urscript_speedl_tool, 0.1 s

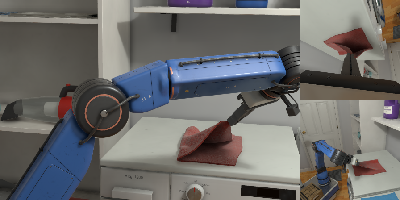R 251 339 1306, -39 66 64, -81 9 -59, 2. Camera 1319, 0 21 98, 100 -1 0

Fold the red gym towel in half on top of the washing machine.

speedl(in_tool([0.007, -0.013, -0.006, 0.00, 0.00, 0.00]), a=5)
rq_move(249)
